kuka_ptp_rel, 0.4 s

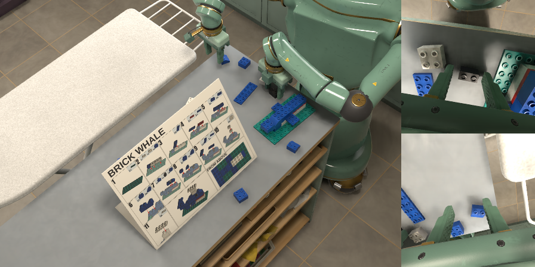R joints 129 83 -103 138 139 -117 110, 364 -332 919, 0 0 -100, -27 -96 0, 48. L joints 95 -7 -83 102 125 -125 -48, 360 -104 863, 0 0 -100, 32 95 0, 48. Torso joints 199. Base. Camera 1298 337 2179, -42 -36 -83, -54 84 -8

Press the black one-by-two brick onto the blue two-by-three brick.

L: PTP_REL {A1 -0.29, A2 -0.02, A3 -0.13, A4 -0.09, A5 -0.37, A6 0.08, A7 -0.15}
